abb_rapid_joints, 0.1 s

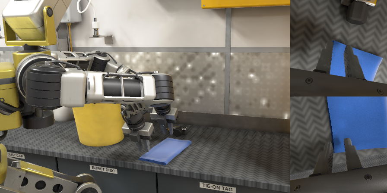R joints 82 -3 -113 86 -121 52 -118, 421 132 50, 31 28 -91, 67 -74 0, 21. L joints 84 29 -115 69 67 -63 98, 588 258 50, 30 29 -91, 70 -71 1, 21. Torso joints 103. Camera -24 -999 561, 36 90 -24, 92 -38 -4
T_ROB_R: MoveAbsJ [81.7,-2.6,-113.5,85.6,-121.1,52.3,-118.3], vmax, fine, tool0;
T_ROB_R: g_MoveTo 21.4;
T_ROB_L: MoveAbsJ [83.9,28.6,-114.5,69.1,66.9,-62.9,98.3], vmax, fine, tool0;
T_ROB_L: g_MoveTo 21.4;
Set_torso [103.3];

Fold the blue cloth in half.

T_ROB_R: MoveAbsJ [79.3,-3.7,-114.8,82.8,-122.7,50.7,-118.2], vmax, fine, tool0;
T_ROB_L: MoveAbsJ [81.4,27.3,-114.5,66.0,66.1,-60.6,96.8], vmax, fine, tool0;
